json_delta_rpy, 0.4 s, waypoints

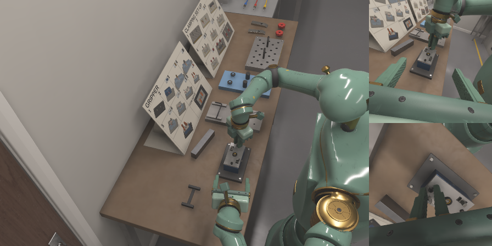R 400 -116 82, 0 0 -100, -77 63 0, 14. L 366 128 194, 17 -92 -34, -98 -18 -1, 90. Base. Camera 244 732 1219, 27 -59 -76, -94 -33 -7

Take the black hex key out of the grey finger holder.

{"right": {"position": {"x": 15.8, "y": -21.3, "z": 55.9}, "rotation": {"roll": 1.0, "pitch": -1.1, "yaw": 4.2}, "grip": 0.49}, "left": {"position": {"x": -0.1, "y": 0.1, "z": 0.1}}, "base": {"forward": 0.0, "left": 0.1, "turn_left": 0.0}}
